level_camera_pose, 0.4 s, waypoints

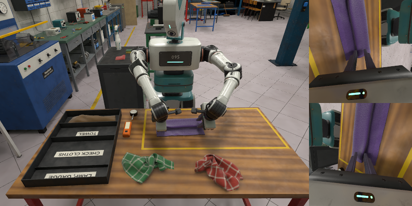R 28 666 834, 7 78 62, 2 62 -78, 26. L 235 665 838, -10 78 62, -3 -62 78, 27. Base. Camera 1535, -1 53 85, 100 2 0
R507666459507578562502562422026 L559666460490578562497438578027 B500500500

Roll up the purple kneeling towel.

R507663461507594532503532405032 L559662462491594532497468595032
